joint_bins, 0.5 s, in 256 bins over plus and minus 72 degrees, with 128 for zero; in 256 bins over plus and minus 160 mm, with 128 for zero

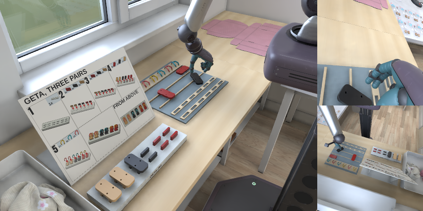R joints 19 71 11 93 112 -48 -5, 466 -181 75, 17 -2 -99, -57 -82 -8, 52, tips 15 13 124, 24 80 125, 6 80 125, -10 40 66, -22 39 60. Torso joints 865. Base. Camera 58 839 703, 41 -67 -61, -85 -52 0

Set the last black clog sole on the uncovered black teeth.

128 131 128 125 128 128 128 137 128 128 128 128 128 128 128 128 128 128 128 128 128 128 128 128 128 128 128
